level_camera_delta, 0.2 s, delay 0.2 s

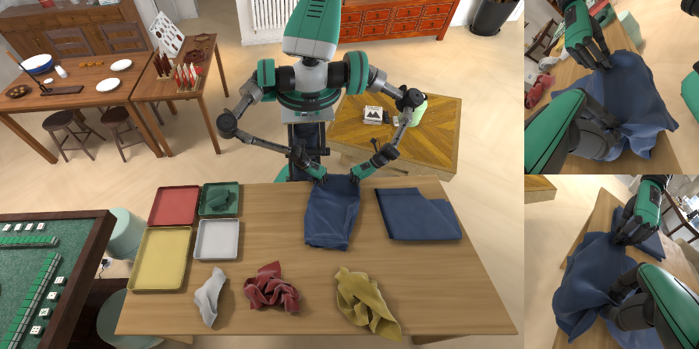R 183 1040 755, 5 100 -1, 96 -5 -28, 3, tips 14 44 123, 20 62 125, 4 61 126, -13 54 121, -28 56 109. L 360 1042 741, -5 100 -1, 98 5 19, 0, tips 16 -42 123, 22 -56 127, 3 -50 127, -12 -47 121, -27 -49 109. Base. Camera 1108, -7 79 61, 100 9 0

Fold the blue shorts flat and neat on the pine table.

R501525507500498500497t504522490i500485495m500491497r501498499l500501500 L500525511500502500500t505464479i496531485m502514492r500500500l500500500 B500500500
